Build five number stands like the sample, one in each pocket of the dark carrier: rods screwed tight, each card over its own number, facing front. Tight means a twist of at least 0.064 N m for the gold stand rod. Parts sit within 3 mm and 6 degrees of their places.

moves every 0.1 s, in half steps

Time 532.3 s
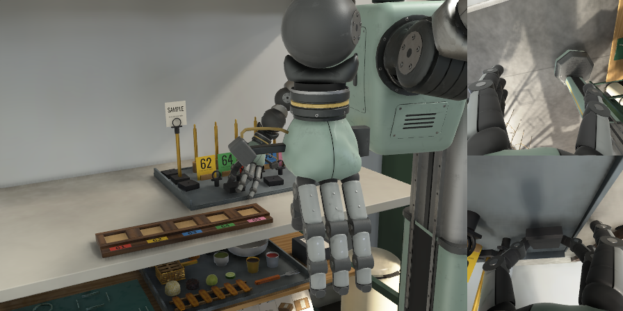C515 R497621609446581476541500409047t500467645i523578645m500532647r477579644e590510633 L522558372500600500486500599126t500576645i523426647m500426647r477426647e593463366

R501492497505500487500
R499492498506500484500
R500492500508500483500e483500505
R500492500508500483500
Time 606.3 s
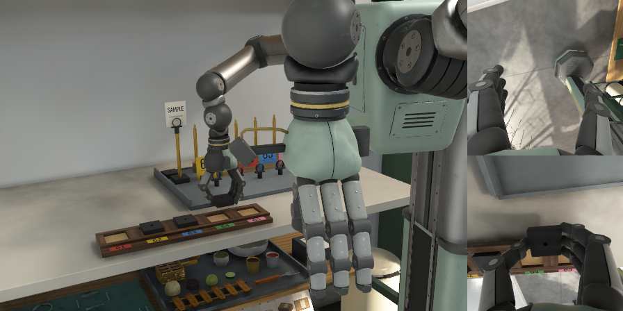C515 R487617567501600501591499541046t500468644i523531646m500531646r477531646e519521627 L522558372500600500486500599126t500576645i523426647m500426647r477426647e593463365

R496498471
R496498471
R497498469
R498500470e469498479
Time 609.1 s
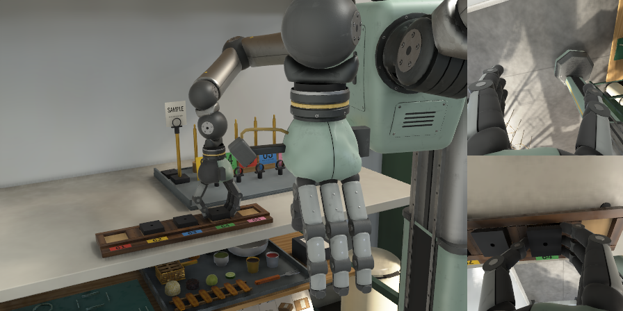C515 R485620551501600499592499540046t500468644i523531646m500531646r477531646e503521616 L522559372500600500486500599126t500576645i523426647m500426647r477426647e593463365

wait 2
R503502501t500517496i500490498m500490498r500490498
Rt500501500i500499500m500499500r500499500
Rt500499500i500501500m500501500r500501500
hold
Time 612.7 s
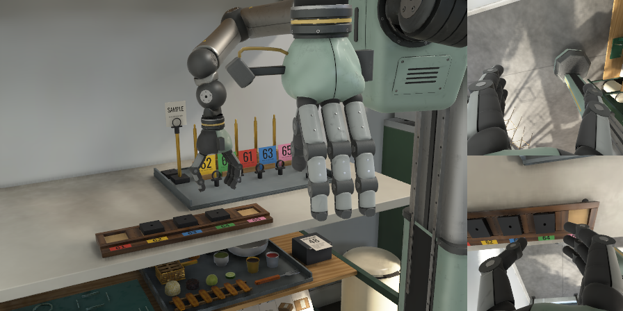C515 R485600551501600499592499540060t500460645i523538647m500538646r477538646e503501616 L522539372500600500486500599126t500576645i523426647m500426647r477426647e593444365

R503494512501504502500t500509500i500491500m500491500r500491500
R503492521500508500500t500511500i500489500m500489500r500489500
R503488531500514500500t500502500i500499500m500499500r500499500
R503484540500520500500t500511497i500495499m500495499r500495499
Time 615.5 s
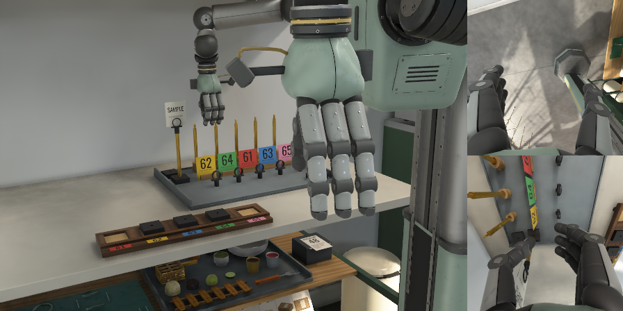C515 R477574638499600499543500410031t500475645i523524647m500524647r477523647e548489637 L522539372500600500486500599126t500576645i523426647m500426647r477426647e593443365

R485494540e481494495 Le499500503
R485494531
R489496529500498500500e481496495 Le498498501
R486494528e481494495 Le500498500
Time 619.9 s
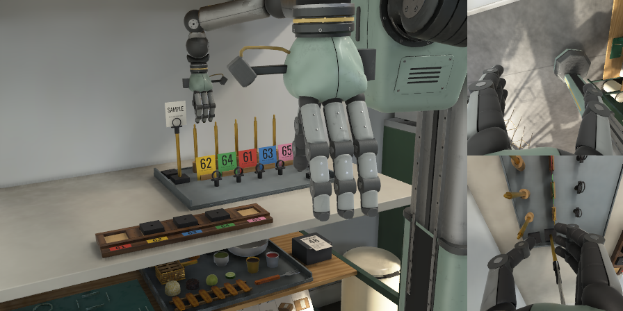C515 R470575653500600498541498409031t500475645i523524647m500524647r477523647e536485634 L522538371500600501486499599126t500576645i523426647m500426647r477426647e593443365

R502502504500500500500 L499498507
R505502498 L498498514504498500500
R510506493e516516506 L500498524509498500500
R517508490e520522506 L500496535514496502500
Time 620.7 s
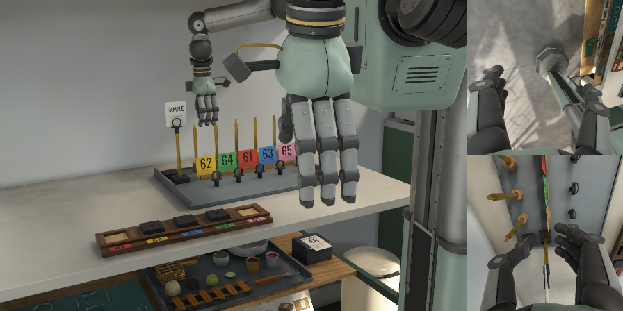C515 R473577647500600499542499409031t500475645i523524647m500524647r477523647e541486636 L519536386496597524480476595126t500576645i523426647m500426647r477426647e596449362

R520500476 L491478554533492505500
R503498501 L504500498498500501500
hold
L505504487
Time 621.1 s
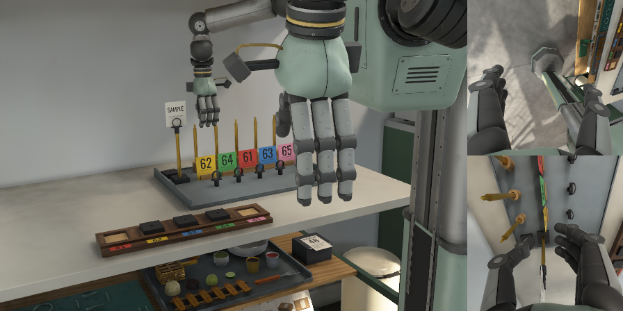C515 R473577646500600499542499409031t500475645i523524647m500524647r477523647e542485636 L519536387496597526480474594126t500576645i523426647m500426647r477426647e597451361

hold
hold
L501494513509498500500
L498488529518496501500
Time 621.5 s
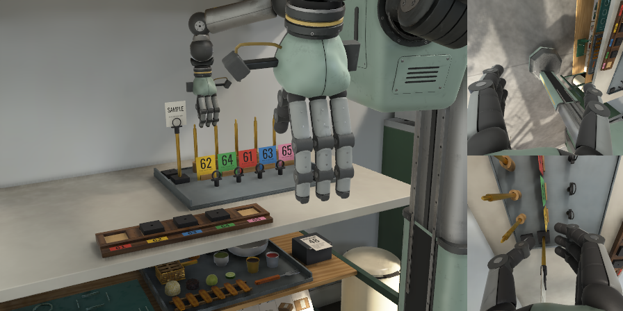C515 R473577646500600498542499409031t500475645i523524647m500524647r477523647e542485636 L519535389495595530479470593126t500576645i523426647m500426647r477426647e597452360

L493482544526494504500
L490478552530492504500
L490472552532492503500
L488468551533492505500
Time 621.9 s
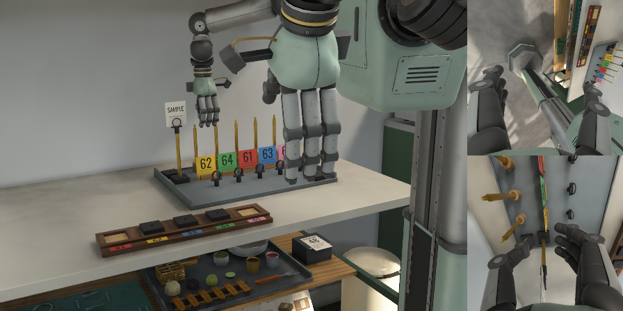C515 R473577646500600498542499409031t500475645i523524647m500524647r477523647e542485636 L516530401490586549475450583126t500576645i523426647m500426647r477426647e600460357

L487464550533492505500
L490460546533492505500
L489460544535492504500
L486458543535492504500
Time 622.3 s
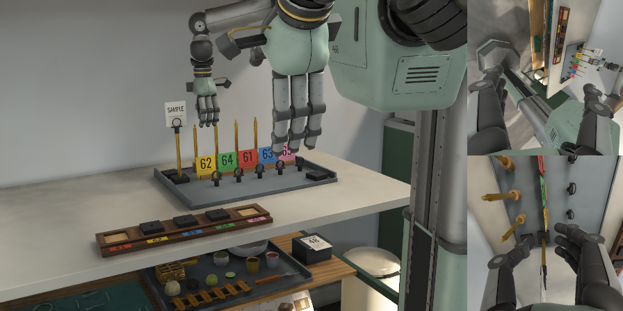C515 R473577646500600498542499409031t500475645i523524647m500524647r477523647e542485636 L513522412484571568472430566126t500576645i523426647m500426647r477426647e604469355

L485454541535492504500
L484452538532492503500
L488454532530492504500
L491460524526494504500
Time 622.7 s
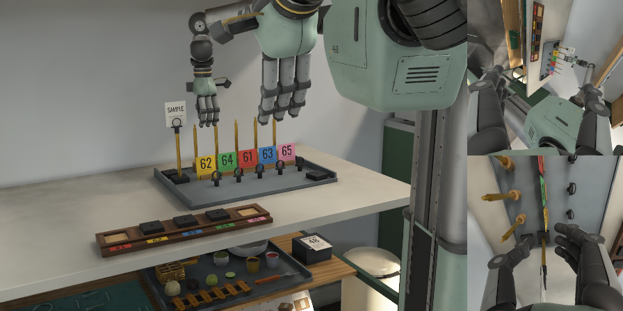C515 R473577646500600498542499409031t500475645i523524647m500524647r477523647e542485636 L509512420478554581471417547126t500576645i523426647m500426647r477426647e607475354

L496470515519496503500
L497478508512496501500
L499488503507498501500
hold
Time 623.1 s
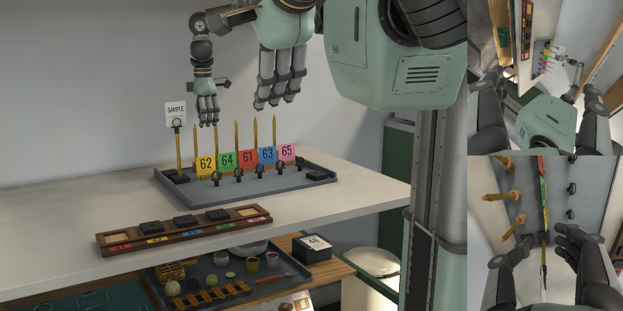C515 R473577646500600498542499409031t500475645i523524647m500524647r477523647e542485636 L508508422476547585471413540126t500576645i523426647m500426647r477426647e609476355

hold
hold
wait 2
L506498499
hold
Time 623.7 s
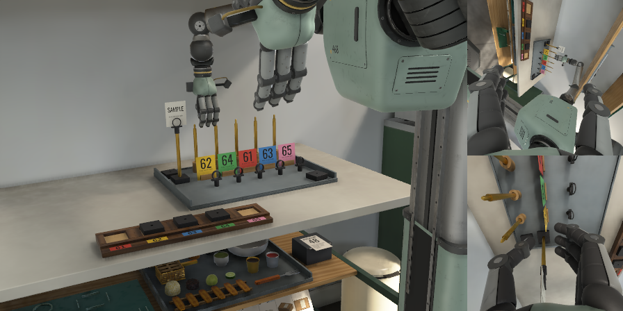C515 R473577646500600498542499409031t500475645i523524647m500524647r477523647e542485636 L508508422476547585471413540126t500576645i523426647m500426647r477426647e609476355

hold
hold
L502500499
R502508499e500510500 L502510499e497512499
R502522499e500524500 L504524498e499526498
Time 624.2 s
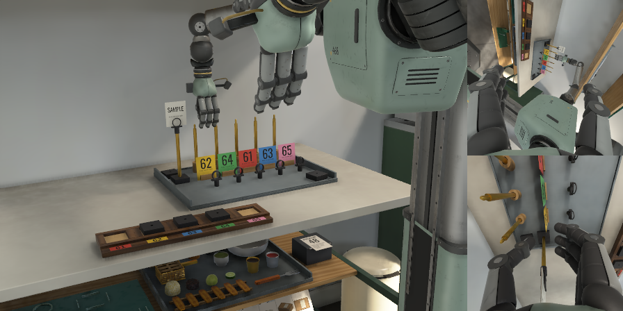C515 R473579646500600499542499409031t500475645i523524647m500524647r477523647e542485636 L508510422476547585471413540126t500576645i523426647m500426647r477426647e609477355

R504530500e500534500 L504530498e500534500
R504524500e502530499 L502524499e500528500
R504514498 L502514499
hold
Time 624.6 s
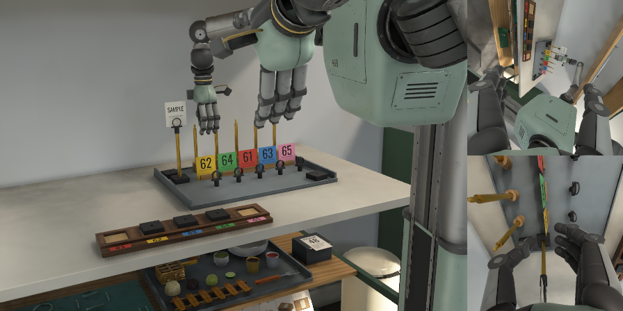C515 R473583646500600498542499409031t500475645i523524647m500524647r477523647e542491636 L508514422476547585471413540126t500576645i523426647m500426647r477426647e609483355

hold
hold
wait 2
R504498498500498500500
R504498500500492500500
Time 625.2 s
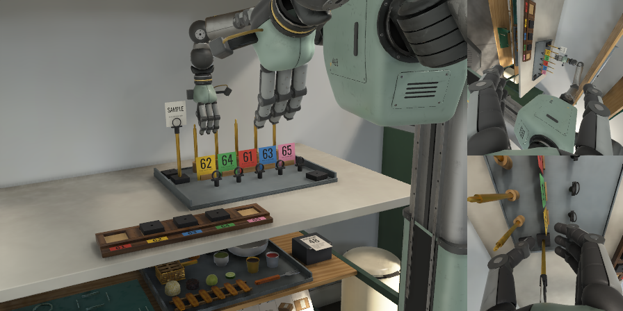C515 R473583646500600498542499409031t500475645i523524647m500524647r477523647e542491636 L508514422476547585471413540126t500576645i523426647m500426647r477426647e609482355

R506498499501488502500e504496500
R508498499503484501500
R510496498503478501500e505502502
R512498497502472499500 Le499500498
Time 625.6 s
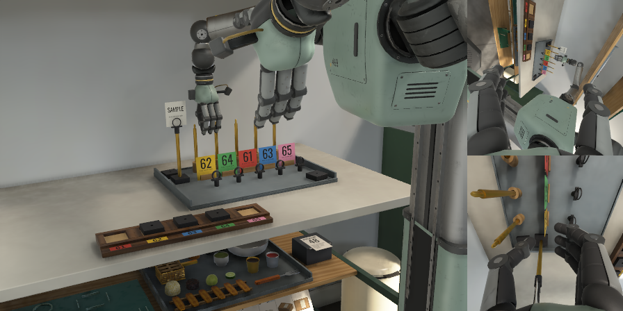C515 R474583646500600500553500415031t500475645i523524647m500524647r477523647e543490636 L508514421476547585471413540126t500576645i523426647m500426647r477426647e609482355

R512498497502468499500e507502501
R516500497502464499500e510502502
R515498495502460499500e512500503
R517502495502456499500e512502503
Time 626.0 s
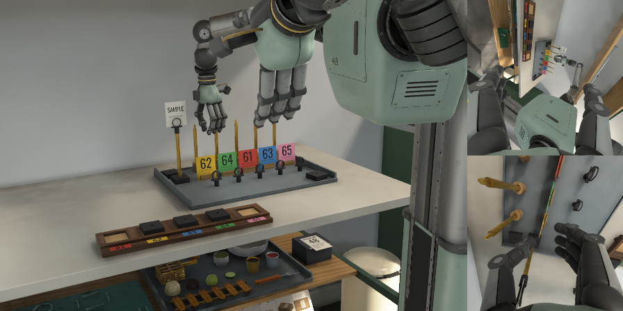C515 R477583645500600501573501432031t500475645i523524647m500524647r477523647e545490636 L508514422476547585471413540126t500576645i523426647m500426647r477426647e609482355

R519504494504452498500e514504502 Le499506498
R518504492502452499500e517506504
R521506488501452497500e517508504
R521506488501448497500e517506504
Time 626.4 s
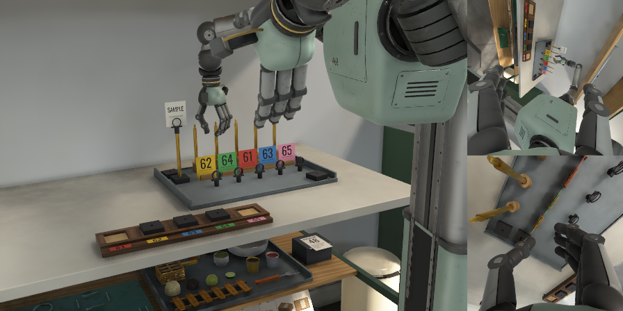C515 R480585644501600503593500463031t500475645i523524647m500524647r477523647e549491637 L508514422476547585471413540126t500576645i523426647m500426647r477426647e609483355

R520510487501446497500e517508504
R520510485500446500500e517510504
R521510484499448498500e517512504
R519510483499450498500e514512502
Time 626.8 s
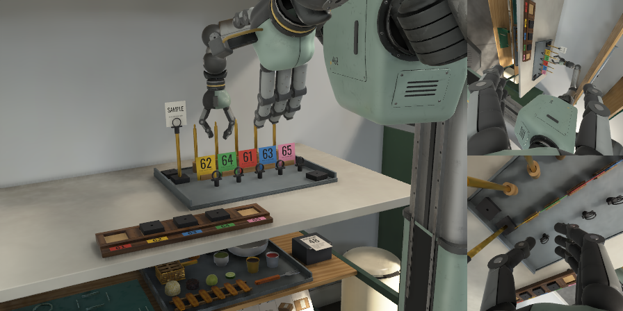C515 R484587641501600503600499502031t500475645i523524647m500524647r477523647e553493638 L508514422476547585471413540126t500576645i523426647m500426647r477426647e609482355

R518514481497450499500e514514502 L504500498
R516514478497452499500
R514512476497454499500e510512502
R514514478497458499500e510518502
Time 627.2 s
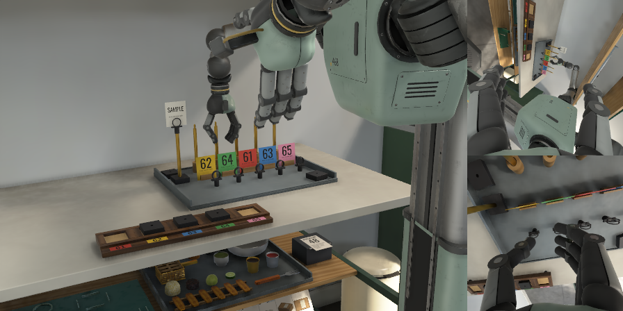C515 R487591636501600502593498538031t500475645i523524647m500524647r477523647e556495638 L508514421476547585471413540126t500576645i523426647m500426647r477426647e609483355

R510510478498462501500
R511510480498464501500e507512501
R512510482497470499500
R508506483498474501500e505512502
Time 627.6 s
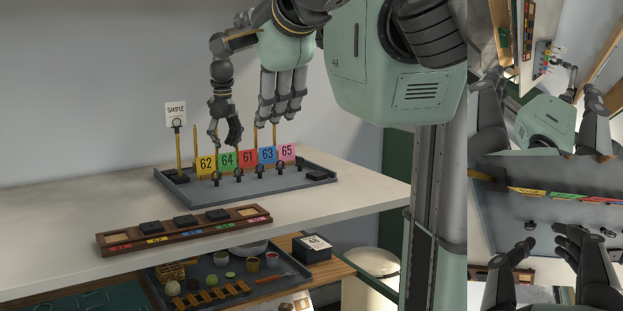C515 R489593632501600501580499561031t500475645i523524647m500524647r477523647e557498638 L508514421476547585471413540126t500576645i523426647m500426647r477426647e609483355

R507506486498480501500
R504504489498484501500
R504502494500490500500
R503500497500496500500e501508502
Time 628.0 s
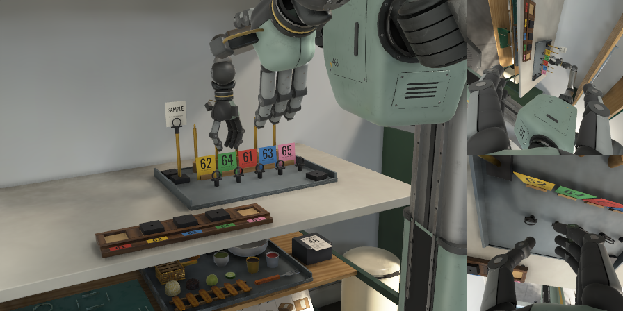C515 R490594630500600500571500570031t500475645i523524647m500524647r477523647e558499638 L508514421476547585471413540126t500576645i523426647m500426647r477426647e609483355

hold
R502498499
hold
hold
B502501496
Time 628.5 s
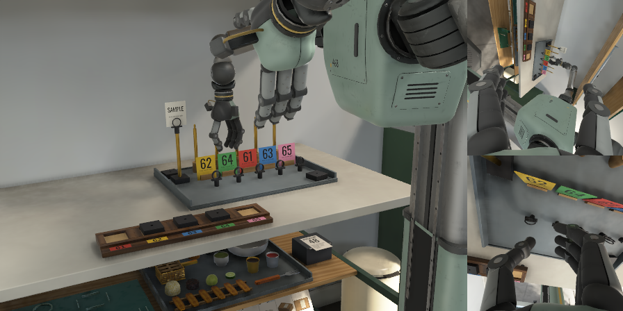C515 R490594630500600500571500570031t500475645i523524647m500524647r477523647e558500638 L508514421476547585471413540126t500576645i523426647m500426647r477426647e609483355

B509503486
B520505471
B530508456
B537510444
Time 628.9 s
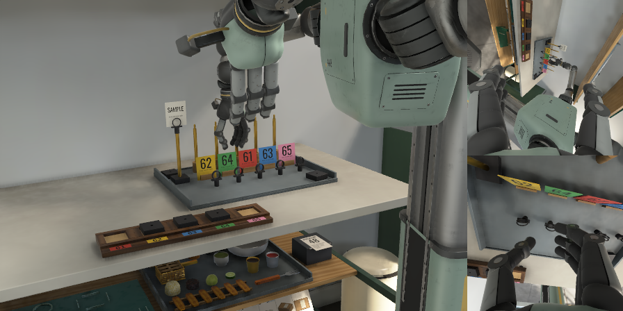C515 R495594634500600500577500564031t500475645i523524647m500524647r477523647e562500637 L497514425483547587474413542126t500576645i523426647m500426647r477426647e590483350

B543511436
B547511431
B548511429
B545511432
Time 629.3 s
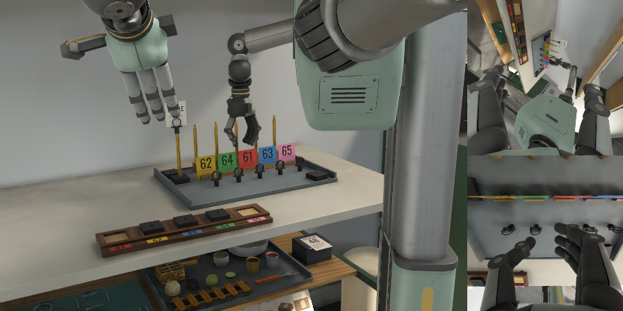C515 R505594643501600500588500547031t500475645i523524647m500524647r477523647e573500632 L464514437501547588483413546126t500576645i523426647m500426647r477426647e542483346

B540510439
B533509449
B526507461
B516504476
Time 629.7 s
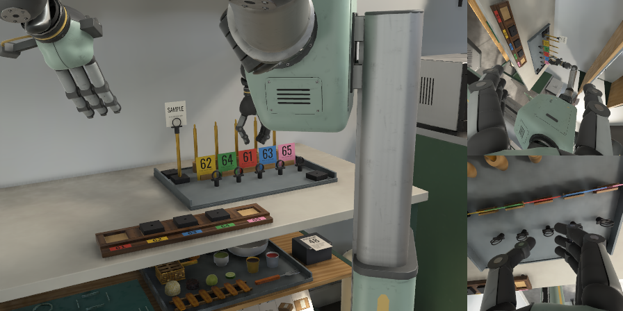C515 R514594648501600500594500533031t500475645i523524647m500524647r477523647e580500627 L442514452515547587490413549126t500576645i523426647m500426647r477426647e505483349

hold
hold
hold
hold
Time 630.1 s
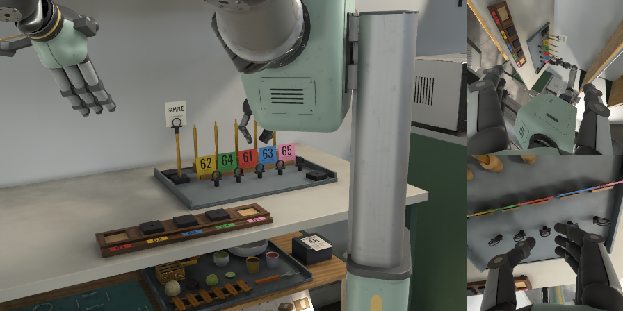C515 R516594649500600500595500532031t500475645i523524647m500524647r477523647e581500626 L441514454516547587491413549126t500576645i523426647m500426647r477426647e502483350

hold
hold
hold
hold
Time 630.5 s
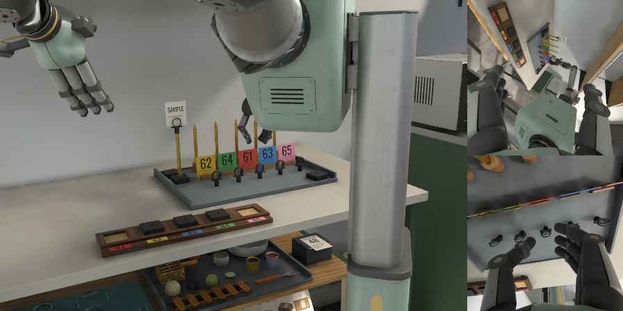C515 R515595649501600500595500532031t500475645i523524647m500524647r477523647e580500627 L440514454516547587491413549126t500576645i523426647m500426647r477426647e501483350

hold
hold
R498500501t500502500m500499500 L505498496
R495500504500498500500t500501500i500499500r500499500 L505500491
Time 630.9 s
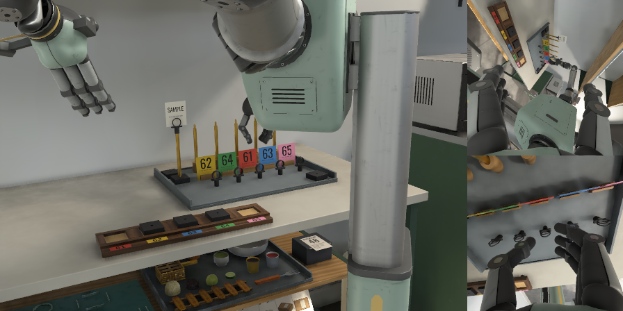C515 R515594649500600500595500532031t500475645i523524647m500524647r477523647e580500627 L441514454516547587491413549126t500576645i523426647m500426647r477426647e501483350

R494500511 L510500487
R492502517500496500500 L513498481
R489504525500494500500 L519498474
R485506531500494500500 L524498470
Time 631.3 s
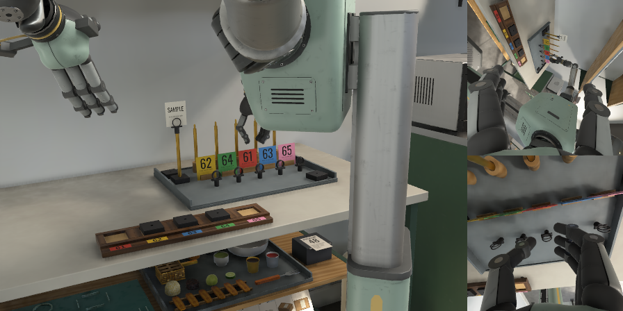C515 R513595653501600499594500535030t500476645i523523646m500523647r477523647e577500628 L443514450516547587491413549126t500576645i523426647m500426647r477426647e507481350

R481508537501494502500 L525500467
R477508541501492502500 L525500463
R475506542500492500500 L527498457
R475506544502492499500 L530500454
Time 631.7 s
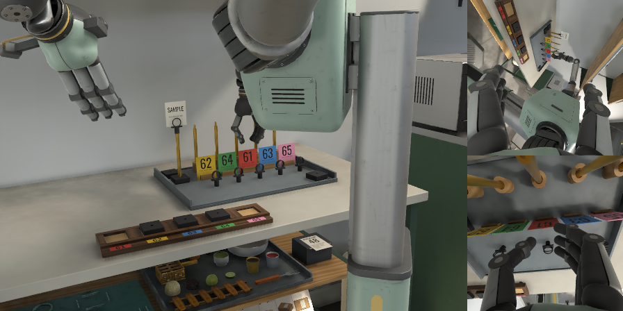C515 R508597662500600499592500540030t500476645i523523646m500523647r477523647e569502631 L448514442516547587491413549126t500576645i523426647m500426647r477426647e517477351

R478506545 L532500453
R480504544 L533500455
R480504544 L533500455
R480504544 L532500453
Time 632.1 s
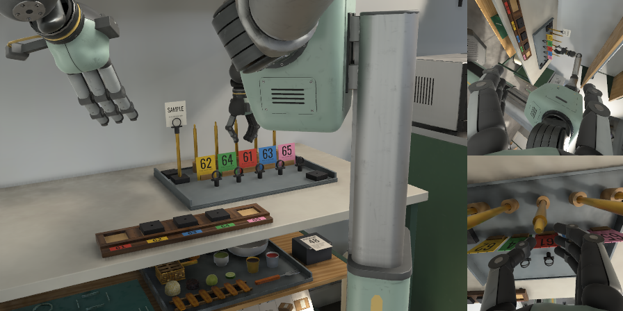C515 R503599672500600499591500541030t500476645i523523646m500523647r477523647e560504633 L455514433516547587491413549126t500576645i523426647m500426647r477426647e529473355

R481502541 L532500453
R482498539 L532498453
R489498529 L531498456
R492498521 L528500459
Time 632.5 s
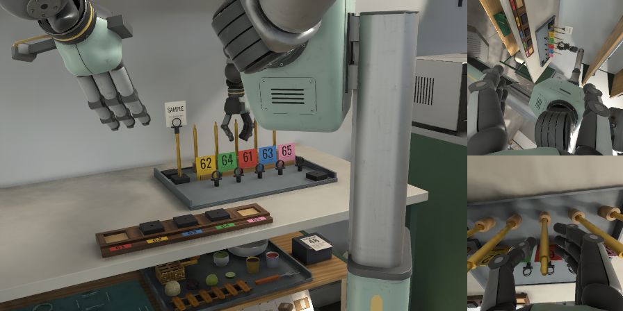C515 R499599680500600499591500541030t500476645i523523646m500523647r477523647e551506634 L461514423516547587491413549126t500576645i523426647m500426647r477426647e537466360

R497498512 L525500463e516478517
R498498505 L525498467e512488512
R501498502 L520498471
R500498500 L518498477e504484509
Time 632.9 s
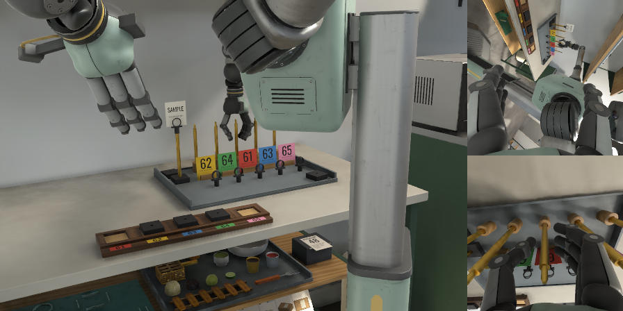C515 R499599682500600500591500541030t500476645i523523646m500523647r477523647e549506634 L466514416516547587491413548126t500576645i523426647m500426647r477426647e541462364

R500498500 L512500484
L506500489e498498501
L504500494
L503500497
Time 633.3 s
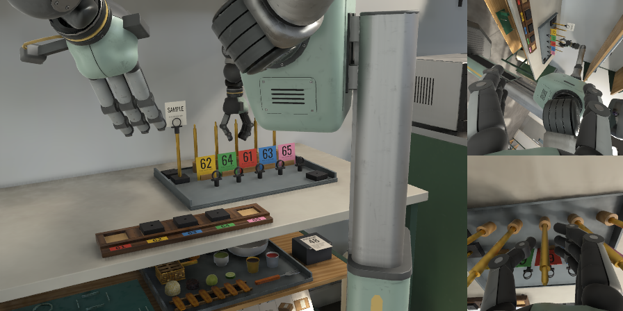C515 R498599683501600500591500541030t500476645i523523646m500523647r477523647e548506634 L467514414516547587491413549126t500576645i523426647m500426647r477426647e541461364

hold
hold
Rt500502500i500499500m500498500r500498500
R501498497t500505500i500495500m500495500r500495500
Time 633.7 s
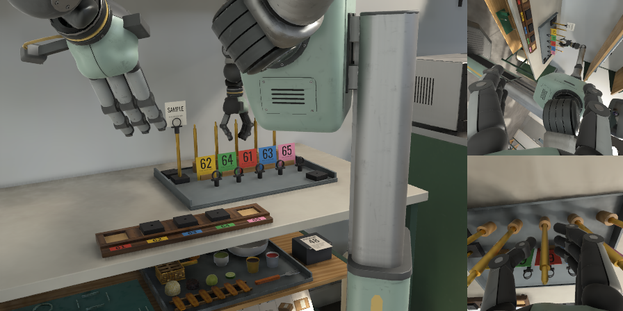C515 R498599683500600500591500541028t500476645i523522646m500522647r477522647e548506634 L467514414516547587491413549126t500576645i523426647m500426647r477426647e541461364

Rt500505500m500495500
Rt500505500i500495500m500495500r500495500
Rt500505500i500495500m500495500r500495500
Rt500505500i500495500m500495500r500495500
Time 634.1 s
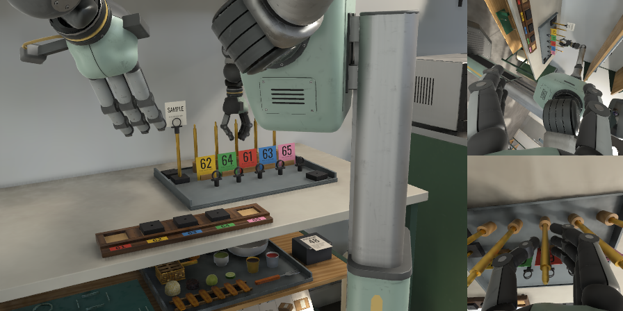C515 R498599682500600500591500541016t500482645i523516647m500516647r477516647e548506634 L467514414516547587491413549126t500576645i523426647m500426647r477426647e541461364

R501498497t500505500i500495500m500495500r500495500
Rt500505500i500495500m500495500r500495500
Rt500505500i500495500m500495500r500495500
Rt500500499i500495500m500499500r500495500
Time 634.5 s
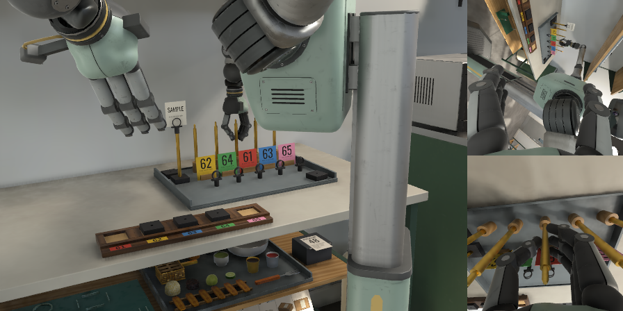C515 R498599682500600500591500541009t500486646i523510647m500513647r477510647e548506634 L467514414516547587491413549126t500576645i523426647m500426647r477426647e541461364

Rt500500499i500495500m500500499r500495500
Ri500495500r500495500
Rt500507498i500498499m500495499r500498499
Rt500519492i500493496m500488496r500493496
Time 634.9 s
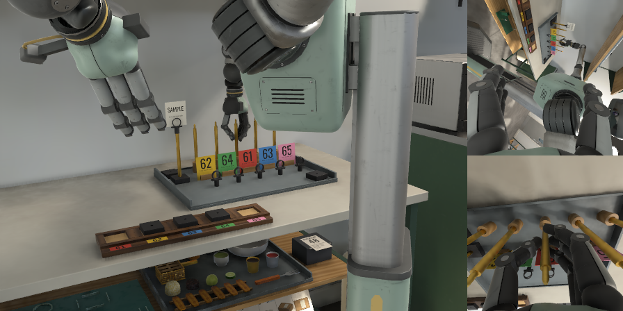C515 R498599682500600500591500541008t500487645i523505646m500513647r477505646e548506634 L467514414516547587491413549126t500576645i523426647m500426647r477426647e541461364

Rt500529484i500488493m500482493r500488493
Rt500529482i500487493m500479490r500487493
Rt500526484m500475488
Rt500523485i500496498m500472487r500496498
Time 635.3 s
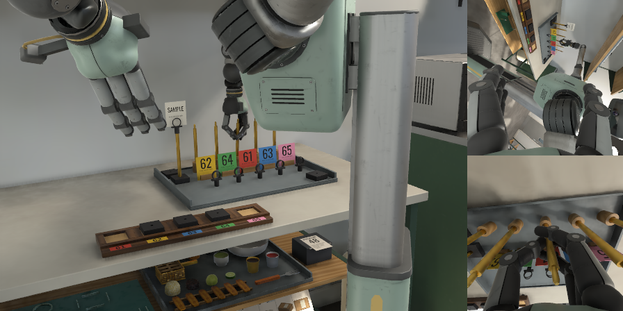C515 R498600682501600500591499541005t500494642i523493639m500517648r477492639e548506634 L467514414516547587491413549126t500576645i523426647m500426647r477426647e541461364

Rt500522486m500471487
hold
Rm500470487
Rt500505497i500514507m500492497r500514507
Rt500484501i500513505m500496497r500512505
Rt500484499i500512503m500495496r500512503
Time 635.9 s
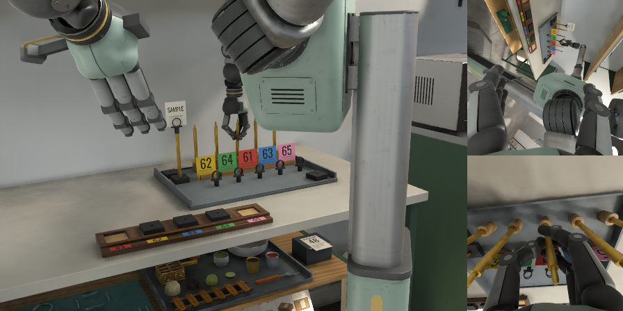C515 R498599682501600500591499541008t500490643i523501643m500516647r477501643e548506634 L467514414516547587491413549126t500576645i523426647m500426647r477426647e541461364

Rt500485499i500511502m500494496r500511502
Rt500492499i500512502m500497499r500512502
Rt500502501i500513502m500501501r500513502
Rt500506502i500513502m500503503r500513502
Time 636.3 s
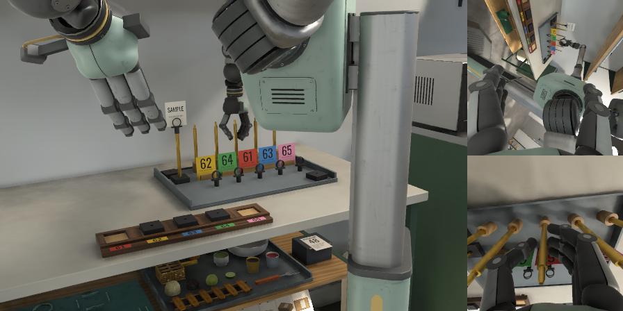C515 R498599682500600500591500541016t500478642i523514645m500512645r477514645e548506634 L467514414516547587491413549126t500576645i523426647m500426647r477426647e541461364

Rt500507501i500510501m500503502r500511501
Rt500504501
Rt500502501
hold
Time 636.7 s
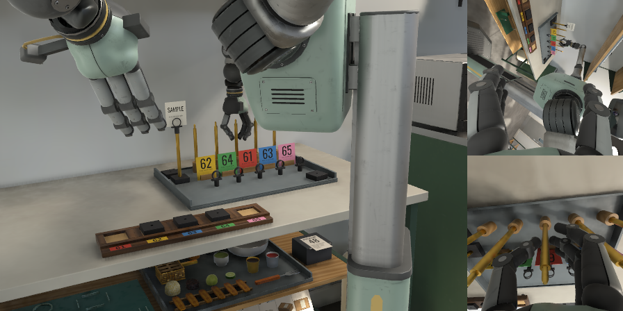C515 R498599682500600500591500541013t500484644i523524646m500514646r477524646e548506634 L467514414516547587491413549126t500576645i523426647m500426647r477426647e541461364

hold
hold
Rt500513497m500483492
hold
Rt500516496m500483492
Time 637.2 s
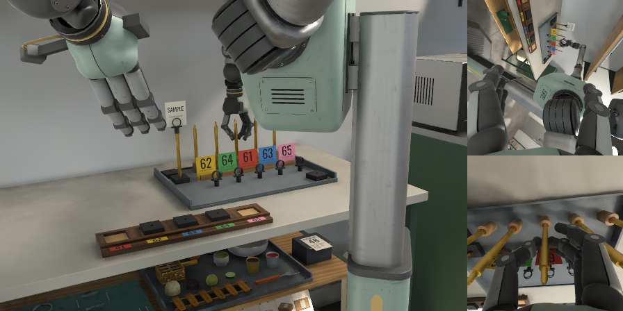C515 R498599682500600500591500541007t500487645i523524646m500512645r477524646e548506634 L467514414516547587491413549126t500576645i523426647m500426647r477426647e541461364

Rt500523491m500483492
Rt500524490
Rt500521490m500480490
Rt500518491m500477489
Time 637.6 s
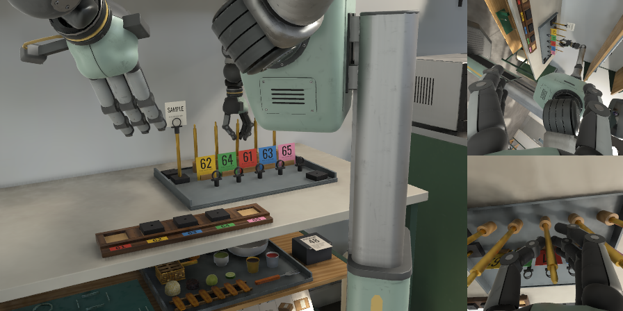C515 R498599682500600500591500541006t500493644i523524646m500516646r477524646e548506634 L467514414516547587491413549126t500576645i523426647m500426647r477426647e541461364

Rt500516492m500475488
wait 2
Rt500495501
Rt500493501
Rt500493501
